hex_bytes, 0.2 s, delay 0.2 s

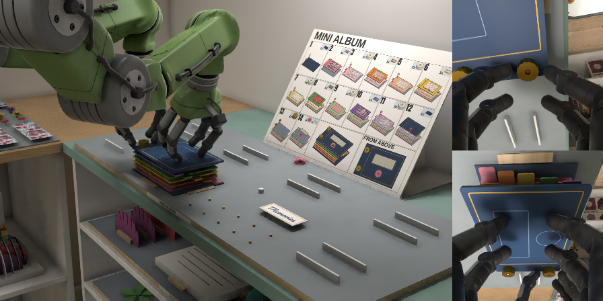R -76 393 1175, -21 93 30, -82 0 -57, 36, tips 18 -26 146, 18 26 146, -18 26 147, -18 -26 147. L -175 396 1263, -3 100 6, -91 0 -41, 31, tips 18 23 146, 18 -23 146, -18 -23 147, -18 23 146. Base. Camera 1277, 0 32 95, 100 -1 0

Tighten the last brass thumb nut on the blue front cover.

800800800800800800B1980080080080080080080080080080080080080E85C7FC79B7FC2EEC1D800800800800800800800800800800800800800800800
